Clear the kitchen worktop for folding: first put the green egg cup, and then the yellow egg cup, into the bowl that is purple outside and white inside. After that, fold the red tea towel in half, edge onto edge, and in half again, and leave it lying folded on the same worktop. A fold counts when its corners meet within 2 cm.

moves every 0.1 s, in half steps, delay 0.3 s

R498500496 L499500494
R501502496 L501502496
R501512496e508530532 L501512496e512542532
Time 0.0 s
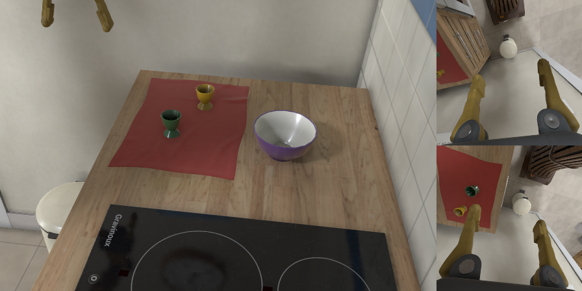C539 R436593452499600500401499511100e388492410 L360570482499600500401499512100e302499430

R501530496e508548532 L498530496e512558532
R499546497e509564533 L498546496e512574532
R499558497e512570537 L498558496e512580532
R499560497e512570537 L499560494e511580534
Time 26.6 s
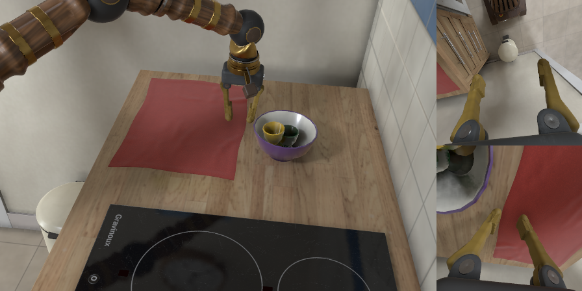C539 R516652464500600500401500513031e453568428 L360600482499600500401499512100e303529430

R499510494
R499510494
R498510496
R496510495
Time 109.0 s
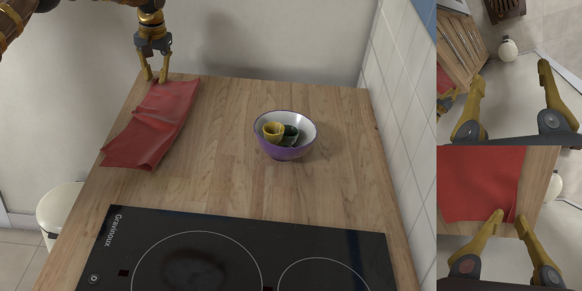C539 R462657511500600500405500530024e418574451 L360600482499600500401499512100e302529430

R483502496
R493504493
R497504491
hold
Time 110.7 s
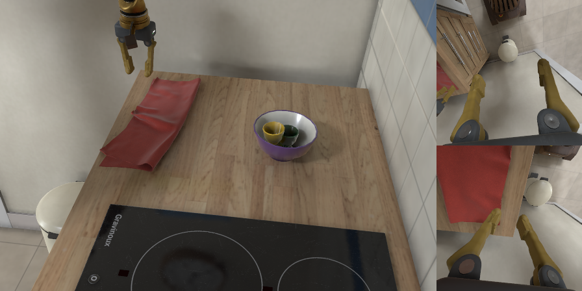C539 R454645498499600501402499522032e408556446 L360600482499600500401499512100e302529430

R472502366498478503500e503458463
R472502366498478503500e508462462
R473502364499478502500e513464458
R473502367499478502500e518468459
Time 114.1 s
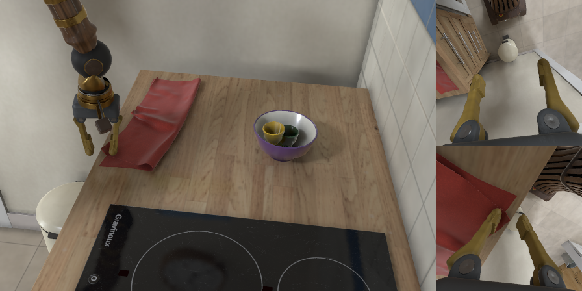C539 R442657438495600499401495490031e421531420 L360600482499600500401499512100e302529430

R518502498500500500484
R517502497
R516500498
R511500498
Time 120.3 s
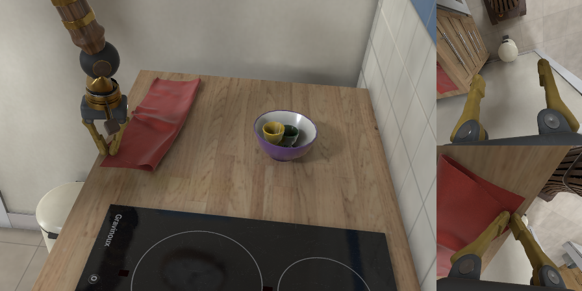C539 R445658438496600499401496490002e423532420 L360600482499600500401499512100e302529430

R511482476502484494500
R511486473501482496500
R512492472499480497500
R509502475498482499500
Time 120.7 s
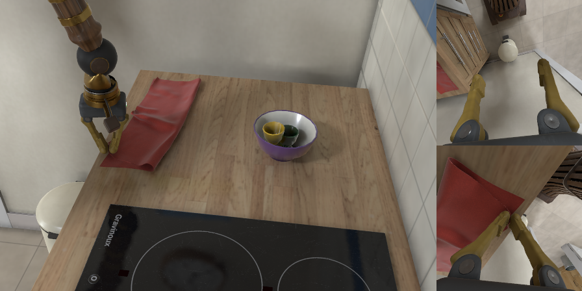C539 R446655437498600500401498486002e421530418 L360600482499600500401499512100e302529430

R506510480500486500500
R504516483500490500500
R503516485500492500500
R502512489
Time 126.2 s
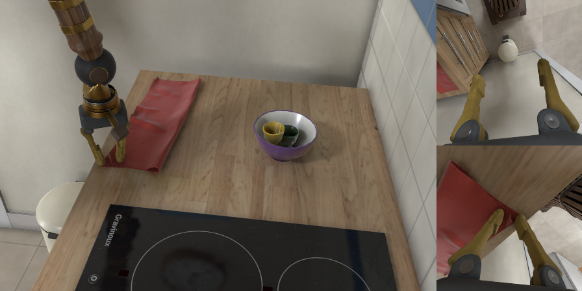C539 R448657431500600500405500469024e427530414 L360600482499600500401499512100e302529430

R490496493
R485496490
R479498488
R477498487
R474498488
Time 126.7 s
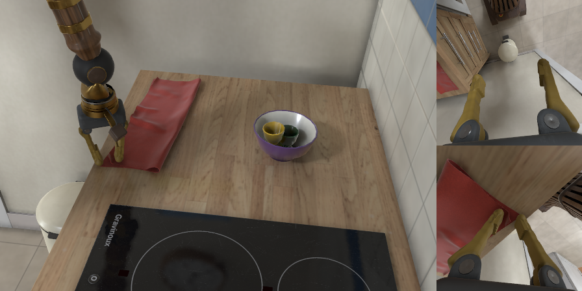C539 R446657430500600500405500469024e426529413 L360600482499600500401499512100e302529430

R476498489
R482500491
R493504493
R499506494
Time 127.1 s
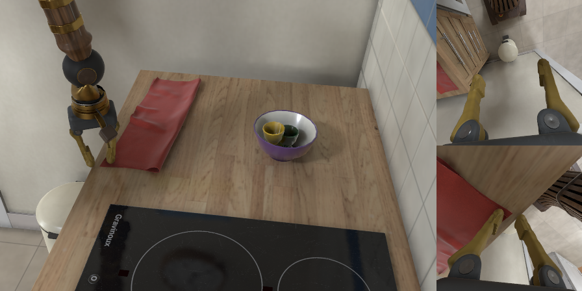C539 R442657429500600500405500469024e425528413 L360600482499600500401499512100e302529430

R501506496
hold
hold
R501496496
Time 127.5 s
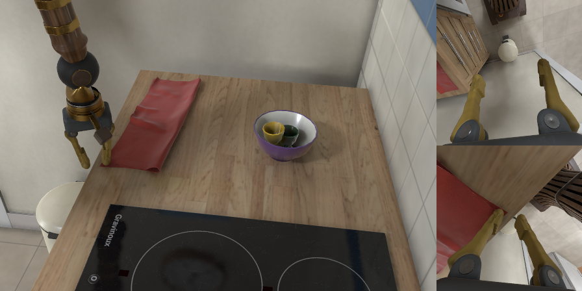C539 R440658429500600500405500469024e425528413 L360600482499600500401499512100e302529430

R501488496
R502472497
R503458495500504500508
R508454496500518500500e438488517
R513460494500538500500e442496526
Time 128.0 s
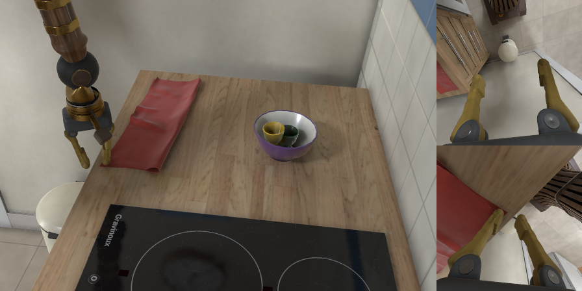C539 R440657429500600500405500469024e425528413 L360600482499600500401499512100e302529430

R517472497502558501500e452506535
R519484496502570501500
R521492494502576501500
R521496494502578501500
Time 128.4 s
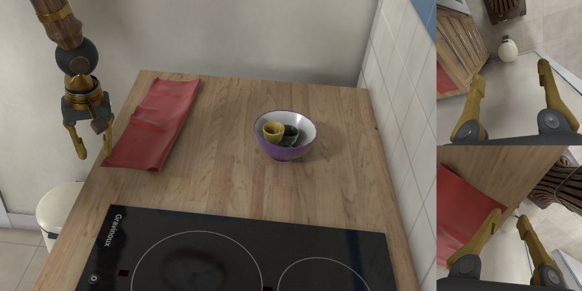C539 R441650429500600500402500478032e417524410 L360600482499600500401499512100e302529430

R522496496502578501500
R522496496500578500500
R522496496500578500500
R521498494502578501500e469534564
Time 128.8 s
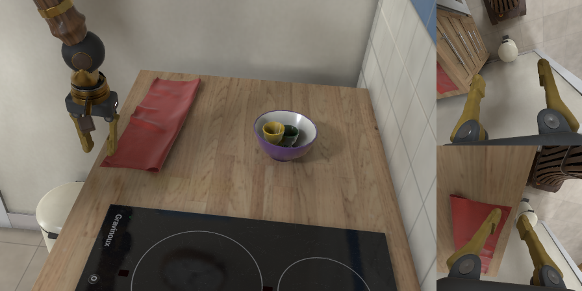C539 R444648428499600501402499521032e414524412 L360600482499600500401499512100e302529430

R521498494502578501500e472536563
R521498494502578501500e472538563
R519498496502578501500
R518500495502578501500
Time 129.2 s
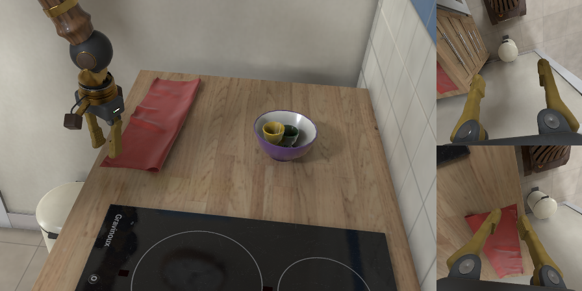C539 R448648428499600502423498564032e411526417 L360600482499600500401499512100e302529430

R518500495502578501500
R515500496502578501500
R515500496500576500500e472544556
R513502494500572500500e475546555
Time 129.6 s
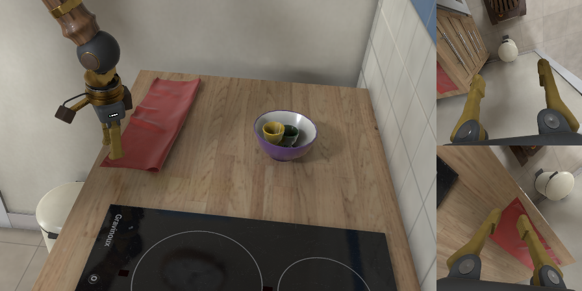C539 R451648428500600503461497592032e408530423 L360600482499600500401499512100e302529430

R518508495500554500500e489544548
R521516494502534501500e508538539
R516514494
hold
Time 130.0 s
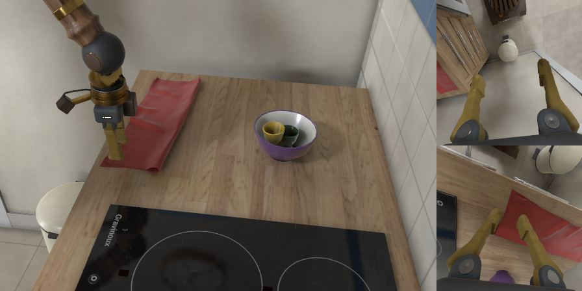C539 R454648428500600503506497600032e406534428 L360600482499600500401499512100e302529430

hold
hold
R501500496
hold
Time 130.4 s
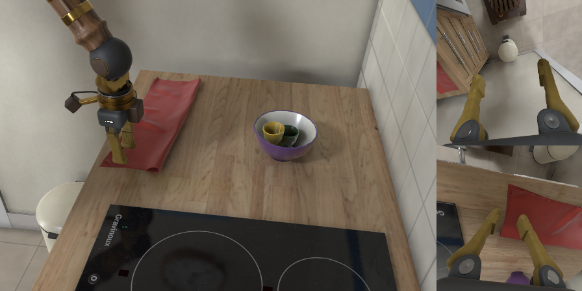C539 R456650428500600503521497598032e408536431 L360600482499600500401499512100e302529430

hold
hold
R499500497
hold
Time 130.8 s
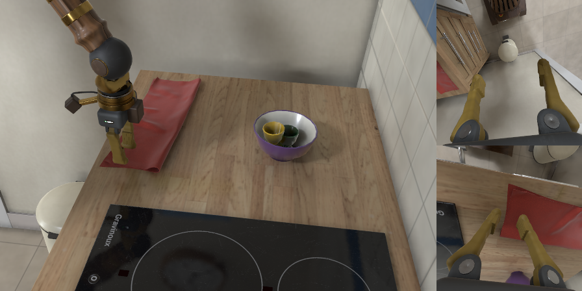C539 R456650428500600503520497598032e409536431 L360600482499600500401499512100e302529430

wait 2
R500508500
R501520503
R501528506501502498500
R502530504
R502528501
R501524498
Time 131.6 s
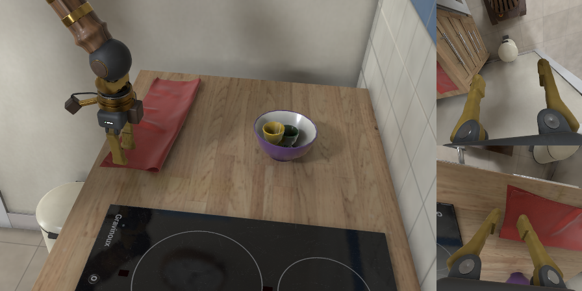C539 R456652429500600503520497598032e409537431 L360600482499600500401499512100e302529430

R501516496
hold
hold
hold
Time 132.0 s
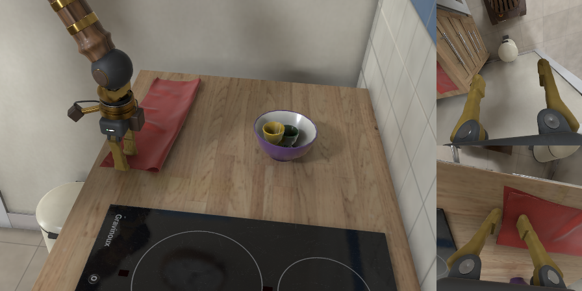C539 R456657430501600504521496598032e414539432 L360600482499600500401499512100e302529430

R502502497
R502504497498498499500
R503504502
R503504507500498500491
R504504512500500500500
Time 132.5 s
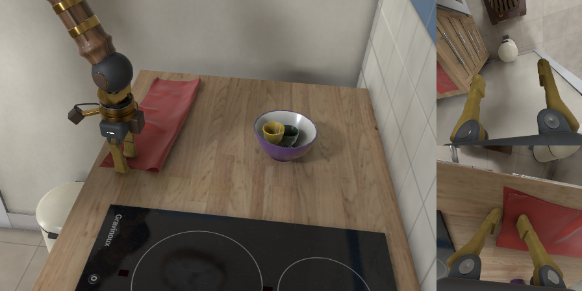C539 R456658430501600504521496598032e414539432 L360600482499600500401499512100e302529430

R504504512500500500482
R503504509
R503504507
R502504504
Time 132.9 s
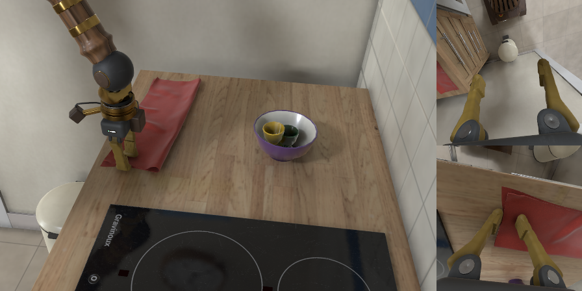C539 R456658431501600503520496598023e414540433 L360600482499600500401499512100e302529430

hold
hold
R501504498500500500494
R501504498500500500494
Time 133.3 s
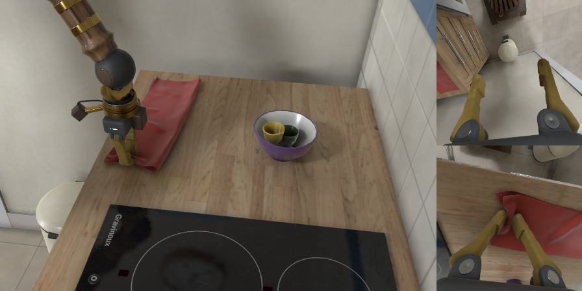C539 R457658433501600503520497598012e413541434 L360600482499600500401499512100e302529430

hold
hold
hold
hold
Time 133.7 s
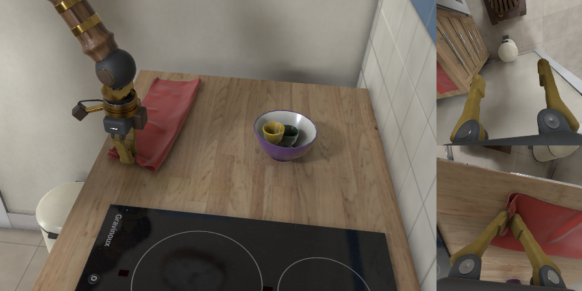C539 R457658433501600503520497598004e413541434 L360600482499600500401499512100e302529430

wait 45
R501500496
R502494497
R501482498
R501466506500500500495
R501444513e440506518
R503426524e430506515
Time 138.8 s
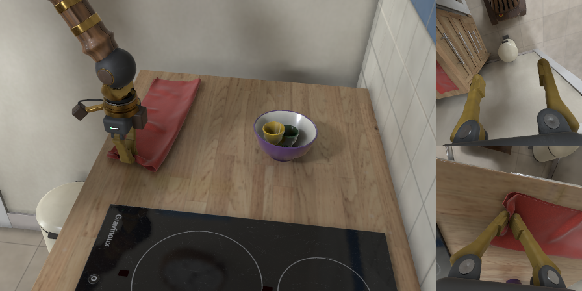C539 R457658433501600503521497598003e412541434 L360600482499600500401499512100e302529430

R508416539e428510517
R512416551e437516518
R516422566e453524524
R518432577
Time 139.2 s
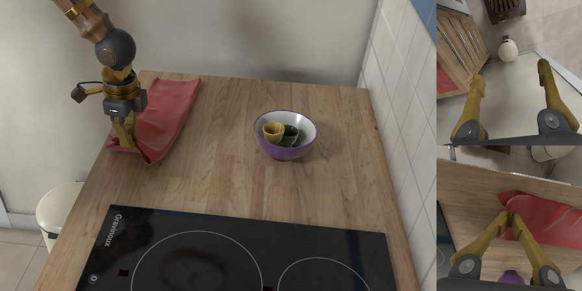C539 R457648437501600503520497598002e405539434 L360600482499600500401499512100e302529430

R519444587
R520454593500500500500
R521466598
R522478601500500500500e524558547
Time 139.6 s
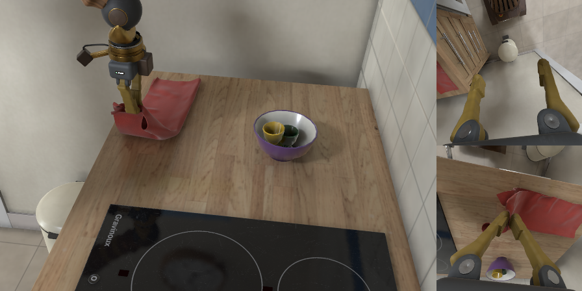C539 R460635449501600502521498598002e396539434 L360600482499600500401499512100e302529430

R522490604500500500500
R520502603500500500500
R522514601
R521524598500500500500
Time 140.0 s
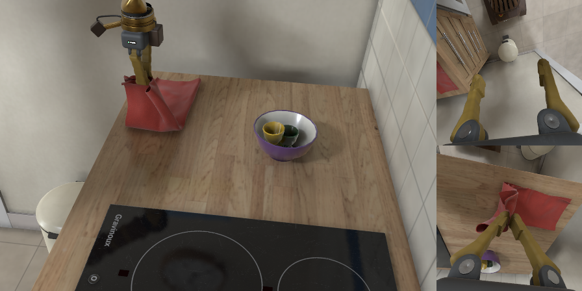C539 R464629467501600501521499598002e396543438 L360600482499600500401499512100e302529430

R520534588
R517538576
R513540559
R511538545
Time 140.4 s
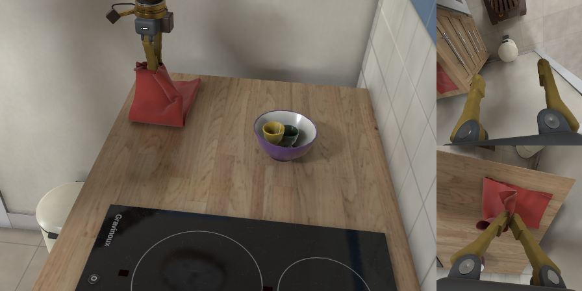C539 R467632485501600500521500598002e402552444 L360600482500600500401499512100e302529430

R507540536502500501500
R506540531
R507542526e543582519
R504544522
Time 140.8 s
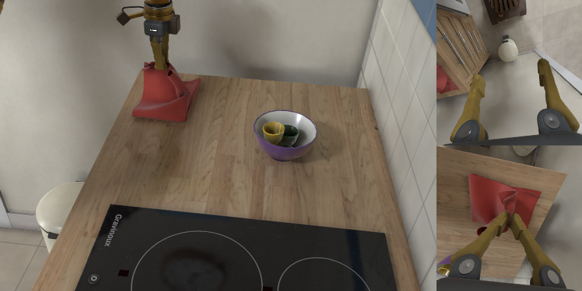C539 R470639496501600500521500598002e409561448 L360600482499600500401499512100e302529430

R503548517
R502548511
R501546506
R499540502
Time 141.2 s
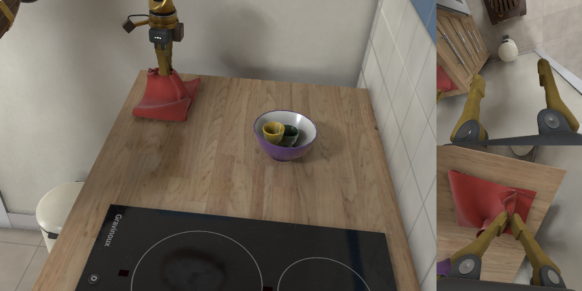C539 R471647501500600499521501598002e414569451 L360600482499600500401499512100e302529430

R498526499
R498512496
hold
hold
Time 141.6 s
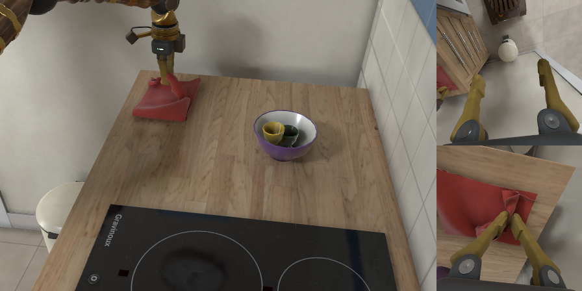C539 R471655504500600499521501598002e416576452 L360600482499600500401499512100e302529430

hold
hold
hold
hold
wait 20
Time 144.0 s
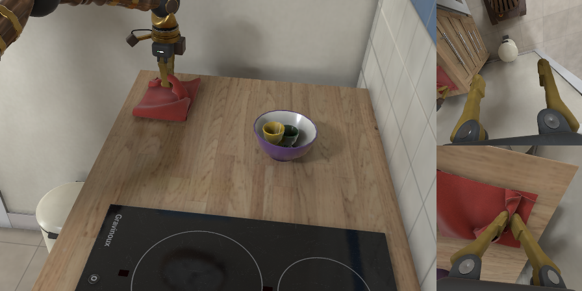C539 R472656504500600500521500598002e417577452 L360600482499600500401499512100e302529430

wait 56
R497498498
R497498501
hold
R499498497500500500518
hold
R497498493
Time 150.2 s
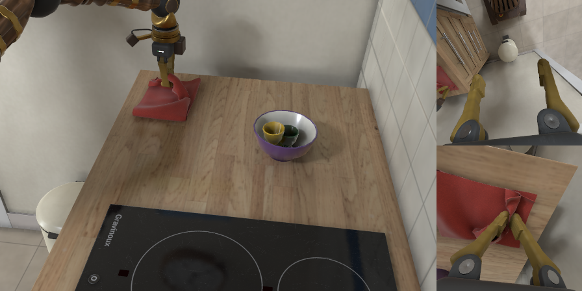C539 R472656504500600500521500598002e417577452 L360600482499600500401499512100e302529430

hold
R496498495503500499500
R496496495507500497500
R496494495512500496500
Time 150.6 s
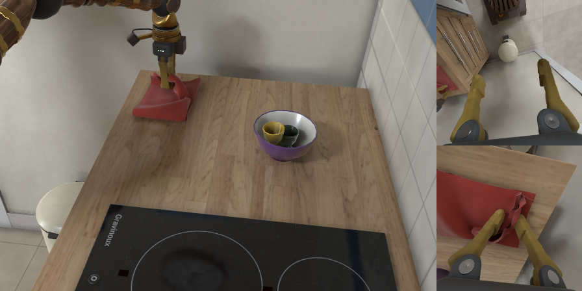C539 R472656505500600499521501598020e418578452 L360600482499600500401499512100e302529430

R496496495516500494500
R497498493516500494500
R499498494511500495500
R498494499
